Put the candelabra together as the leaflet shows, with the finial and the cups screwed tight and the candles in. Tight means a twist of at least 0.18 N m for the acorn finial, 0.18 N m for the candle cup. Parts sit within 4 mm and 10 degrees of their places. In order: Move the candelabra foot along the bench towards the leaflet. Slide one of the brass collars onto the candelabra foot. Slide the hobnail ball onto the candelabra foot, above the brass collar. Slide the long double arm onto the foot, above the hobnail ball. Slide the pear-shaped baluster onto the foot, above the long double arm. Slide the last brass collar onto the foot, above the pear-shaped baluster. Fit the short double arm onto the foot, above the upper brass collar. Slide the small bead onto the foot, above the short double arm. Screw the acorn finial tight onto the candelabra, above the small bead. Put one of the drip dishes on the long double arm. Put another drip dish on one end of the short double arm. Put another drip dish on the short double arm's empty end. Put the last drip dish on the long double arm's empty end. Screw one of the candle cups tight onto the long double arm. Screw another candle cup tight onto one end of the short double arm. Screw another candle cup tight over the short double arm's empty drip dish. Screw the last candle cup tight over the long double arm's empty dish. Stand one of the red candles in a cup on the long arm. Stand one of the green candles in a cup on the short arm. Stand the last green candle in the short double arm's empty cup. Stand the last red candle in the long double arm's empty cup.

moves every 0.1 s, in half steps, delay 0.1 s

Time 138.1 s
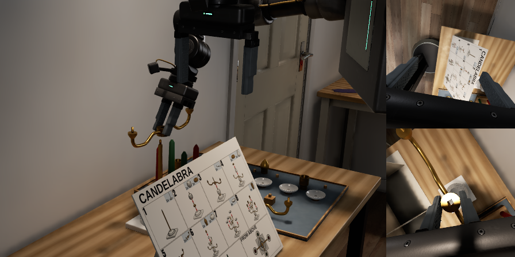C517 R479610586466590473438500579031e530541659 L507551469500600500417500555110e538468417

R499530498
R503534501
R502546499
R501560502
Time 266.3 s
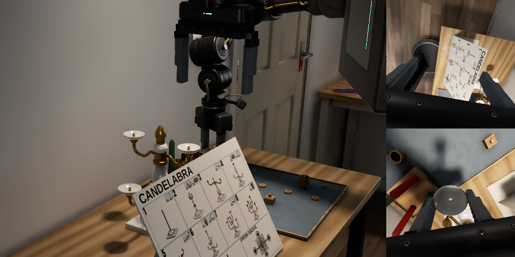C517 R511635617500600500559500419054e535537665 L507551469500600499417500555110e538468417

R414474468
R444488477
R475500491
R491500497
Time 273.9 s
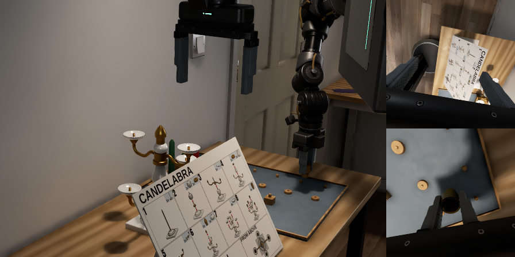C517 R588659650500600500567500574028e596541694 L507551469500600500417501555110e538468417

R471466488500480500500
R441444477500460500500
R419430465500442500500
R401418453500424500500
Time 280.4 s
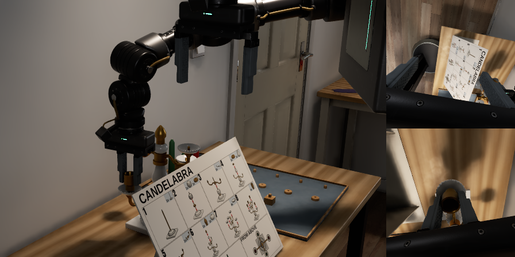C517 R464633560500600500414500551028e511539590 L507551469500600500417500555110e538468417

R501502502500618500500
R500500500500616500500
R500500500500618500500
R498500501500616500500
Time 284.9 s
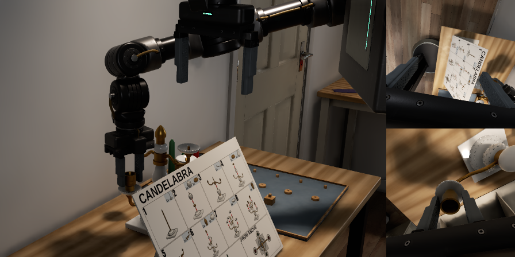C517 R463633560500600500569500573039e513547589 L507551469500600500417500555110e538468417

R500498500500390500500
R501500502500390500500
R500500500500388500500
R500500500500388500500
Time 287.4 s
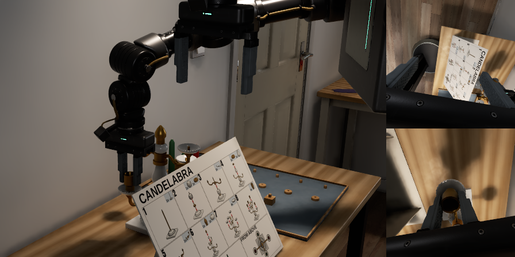C517 R464633560500600500417500556028e511540590 L507551469500600500417501555110e538468417

R498498501500618500500
R498498501500618500500
R498498501501618502500
R498500501501618502500
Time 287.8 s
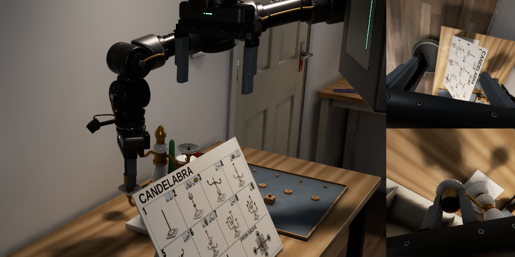C517 R464633560500600500484500599028e512543589 L507551469500600500417500555110e538468417

R499500503500616500500
R498498504500618500500
R498498504500618500500
R498498504500618500500
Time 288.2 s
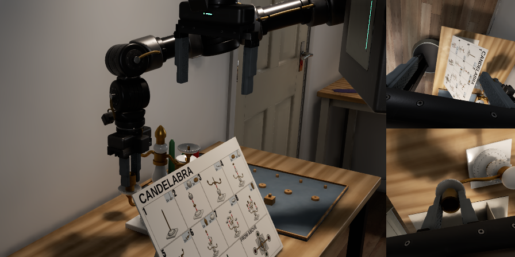C517 R464633560500600500561500579028e513546589 L507551469500600500417500555110e538468417

R499498503500618500500
R501498504500616500500
R501500504500616500500
R501500504500618500500
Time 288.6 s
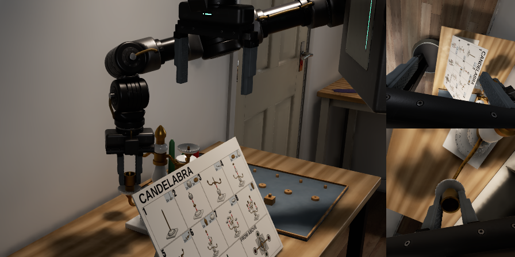C517 R463633560500600500599500511028e513548589 L507551469500600500417500555110e538468417

R501500504500620500500
R503500505500618500500
R503500505500616500500
R503500505500616500500
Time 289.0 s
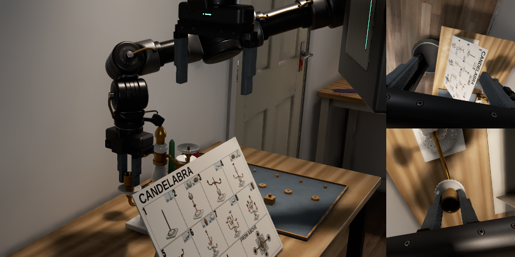C517 R463633560500600500576500435028e514550589 L507551469500600500417500555110e538468417

R505500504500618500500
R505500504500618500500
R504500502500616500500
R504500502499618498500
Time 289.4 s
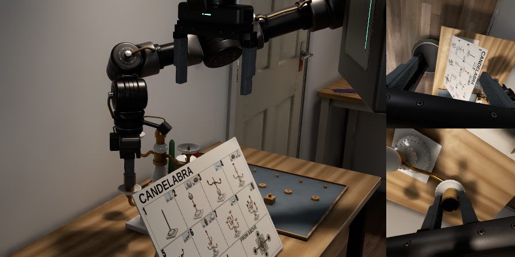C517 R463633560500600500505500400028e514552590 L507551469500600500417501555110e538468417

R504500502500616500500
R506500501500618500500
R506500501500610500500
R504500499500572500500
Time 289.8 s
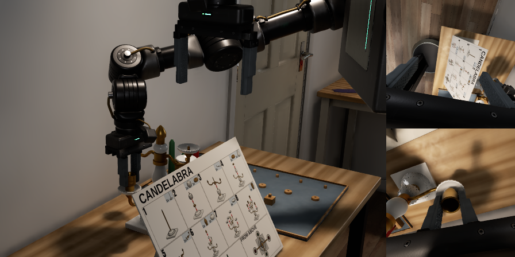C517 R463633560500600500431500427028e515554590 L507551469500600500417501555110e538468417

R504500499500530500500
hold
hold
R503500501500498500514
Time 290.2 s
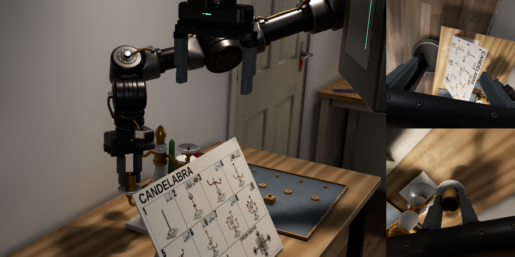C517 R463633560500600500417500445028e515554590 L507551469500600500417501555110e538468417

R503500501500498500511
hold
R502498499
R502498499500492500500
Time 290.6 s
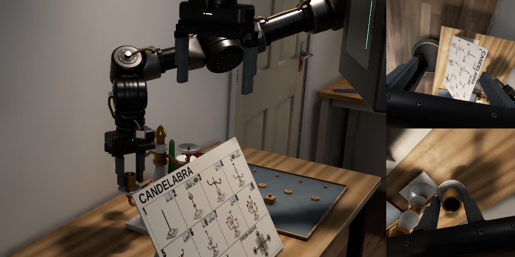C517 R464633561500600500417500444039e515555590 L507551469500600500417500555110e538468417

R500500500500456500500
R500500500500414500500
R500500500500390500500
R500498500500382500500
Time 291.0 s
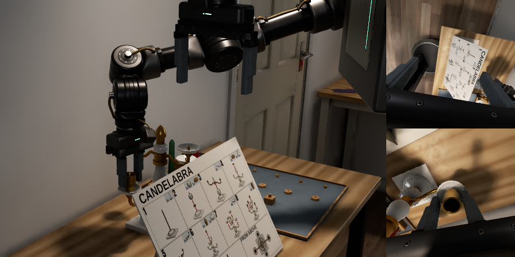C517 R464633560500600500444500417039e515554591 L507551469500600500417500555110e538468417

R500500500500382500500
R500500500500384500500
R500500500500384500500
R500498500500384500500
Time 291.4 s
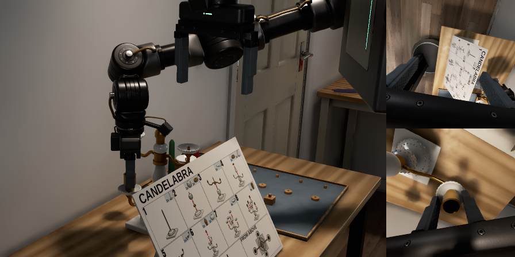C517 R464633560499600500521500402039e515553590 L507551469500600500417500555110e538468417

R500498500502384499500
R500498500502384499500
R500500500500384500500
R500500500500386500500
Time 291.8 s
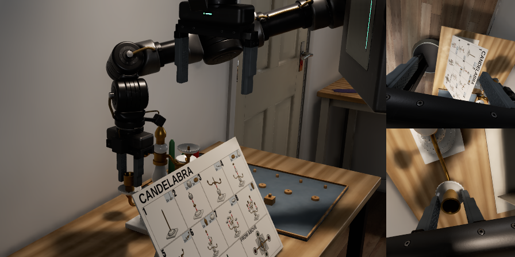C517 R464633560500600500585500448039e514550589 L507551469500600500417500555110e538468417

R501500502500384500500
R500500500500384500500
R500500500500384500500
R500498500500382500500
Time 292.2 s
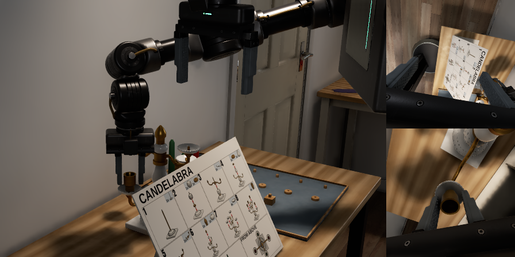C517 R464633560500600500597500524039e513549589 L507551469500600500417500555110e538468417

R500498500500382500500
R501500502500382500500
R500500500500386500500e495484503
R501500502500386500500
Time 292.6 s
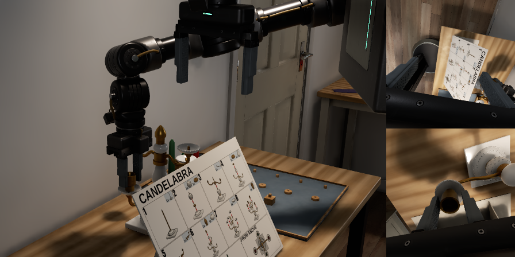C517 R464633560500600500549500587039e513547589 L507551469500600500417500555110e538468417

R501498502500384500500
R500498500500384500500
R500500500500384500500
R499500498500384500500
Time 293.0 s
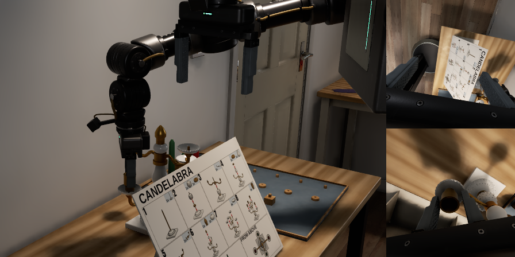C517 R464633560500600500471500596039e512544590 L507551469500600500417500555110e538468417

R500498500500384500500
R500498500500384500500
R500500500500384500500
R500500500500392500500
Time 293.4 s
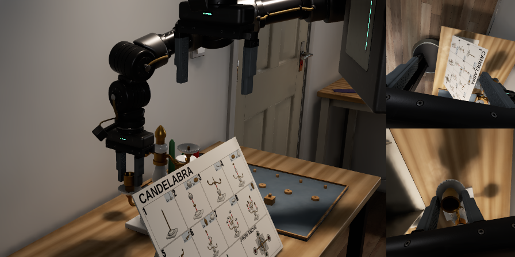C517 R463633560500600500411500546039e511540590 L507551469500600500417500555110e538468417

R500500500500428500500
hold
hold
R500498500498500501479
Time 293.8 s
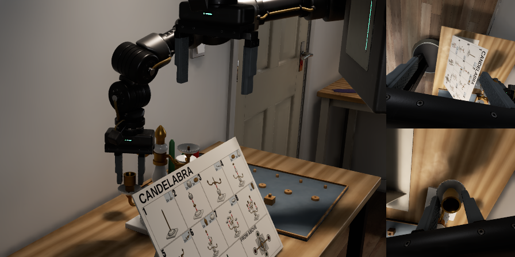C517 R464633560500600500400500506039e511538590 L507551469500600500417500555110e538468417

hold
R498498501500500500500
R498500501
R501500502
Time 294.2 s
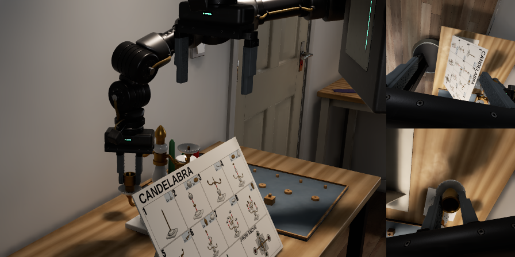C517 R463633560500600500400500506028e510537590 L507551469500600500417500555110e538468417

hold
R501500502500508500500
R501500502500546500500
R501500502500588500500
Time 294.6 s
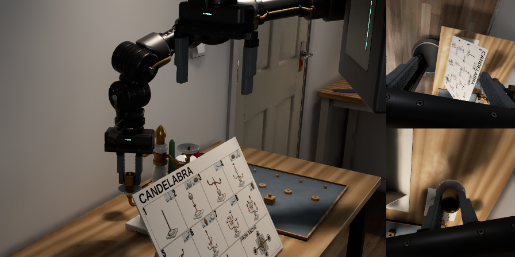C517 R463633560500600500400500510028e510537591 L507551469500600500417500555110e538468417

R501500502500612500500
R501500502500616500500
R501500502500616500500
R499500503500616500500
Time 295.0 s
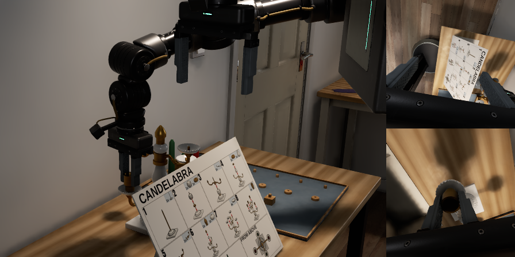C517 R464633560500600500434500576028e511541590 L507551469500600500417500555110e538468417

R498500501500616500500
R498500501500616500500
R498500501500618500500
R499500503500618500500
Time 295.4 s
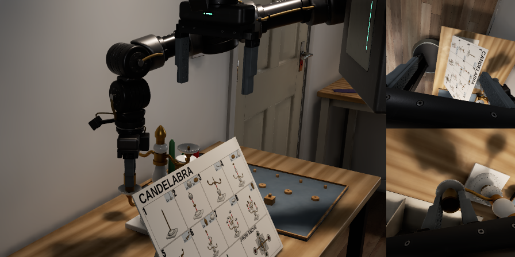C517 R464633560500600500509500600028e512544589 L507551469500600500417500555110e538468417

R499500503500618500500
R499500503500618500500
R499500503500616500500
R501500504500618500500
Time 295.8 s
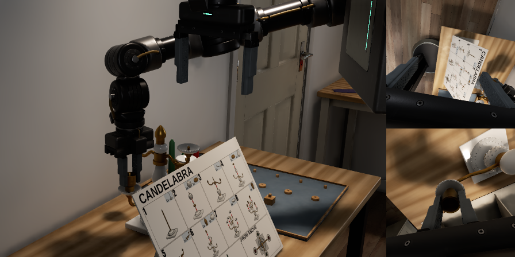C517 R463633560500600500578500562028e513547588 L507551469500600500417500555110e538468417

R501500504500618500500
R502500503500616500500
R502500503500616500500
R502500503500616500500
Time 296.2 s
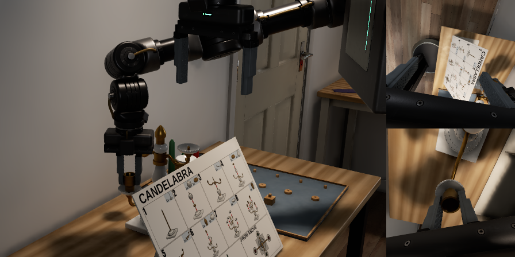C517 R463633560500600500599500486028e513548588 L507551469500600500417500555110e538468417

R502500503500618500500
R502500503500618500500
R502500503500616500500
R502500503500618500500
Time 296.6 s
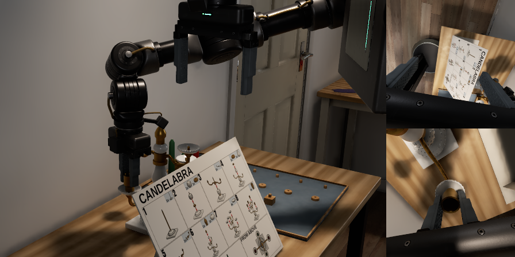C517 R463633560500600500558500418028e514550589 L507551469500600500417500555110e538468417

R502500503500618500500
R502500503500618500500
R502500503500616500500
R504502502500616500500
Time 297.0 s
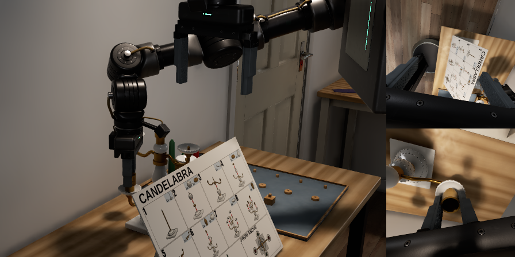C517 R463633560500600500480500402028e514552590 L507551469500600500417500555110e538468417

R504502502500618500500
R504502502500610500500
R503502501500572500500
hold
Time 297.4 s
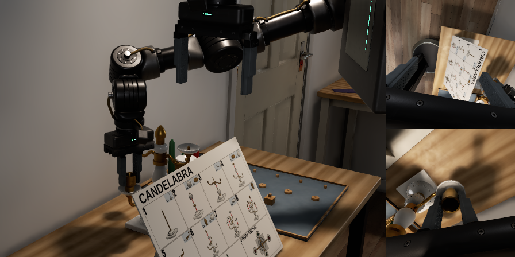C517 R463633560500600500418500443028e515554591 L507551469500600500417500555110e538468417

R503502501500506500500
hold
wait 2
R503502501500498500515
R503502501500498500511
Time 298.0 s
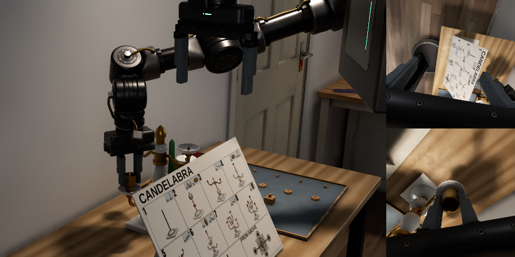C517 R463633560500600500414500449028e515555591 L507551469500600500417500555110e538468417

hold
hold
hold
hold
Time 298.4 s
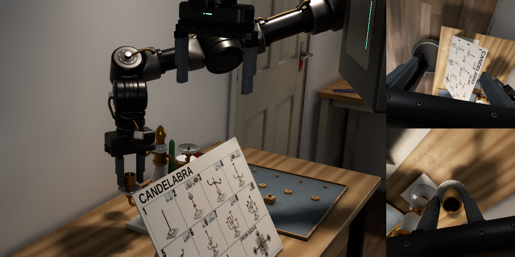C517 R464634561500600500414500449039e515555591 L507551469500600500417500555110e538468417

R499498498500474500500
R499498498500432500500
R500498500500398500500
R500498500500386500500
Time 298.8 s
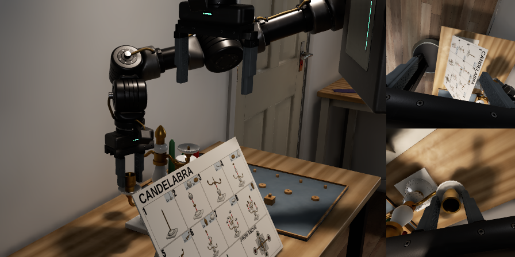C517 R463634560500600500433500426039e515554590 L507551469500600500417500555110e538468417

R500498500500382500500
R502500499500382500500
R502500499500382500500
R500500500500382500500
